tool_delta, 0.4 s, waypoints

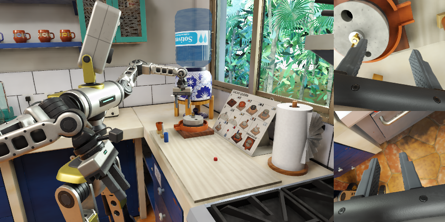R -123 335 483, 50 87 -3, -5 0 -100, 31. L 88 344 1354, 0 100 0, -97 0 26, 66. Base. Camera 531, -1 27 96, 100 4 0

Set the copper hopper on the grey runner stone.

R500500500 L538627534500500446500 B500500500
